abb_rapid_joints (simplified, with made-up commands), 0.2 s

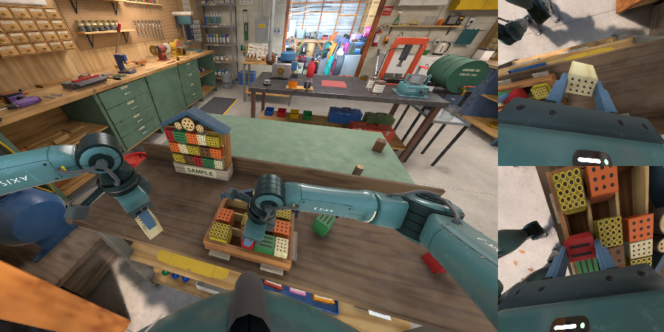R joints 63 24 -82 111 -120 83 8, 381 -2 107, 10 19 -98, 97 -25 5, 47. L joints 89 67 -94 122 -93 86 15, 377 271 191, 1 0 -100, 65 76 0, 47. Torso joints 469. Base. Head 0 40. Camera 115 0 587, 77 0 -64, 0 -100 0
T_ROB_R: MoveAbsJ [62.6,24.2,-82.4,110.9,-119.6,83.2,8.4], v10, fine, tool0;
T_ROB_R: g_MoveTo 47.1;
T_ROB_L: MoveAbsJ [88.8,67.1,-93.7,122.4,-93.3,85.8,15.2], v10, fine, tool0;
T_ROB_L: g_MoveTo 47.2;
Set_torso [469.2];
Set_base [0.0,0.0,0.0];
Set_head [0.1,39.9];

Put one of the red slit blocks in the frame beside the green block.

T_ROB_R: MoveAbsJ [62.0,24.4,-82.7,110.4,-119.6,82.6,8.0], v40, fine, tool0;
T_ROB_R: g_MoveTo 37.8;
T_ROB_L: g_MoveTo 37.8;
Set_base [-0.1,-0.1,0.0];
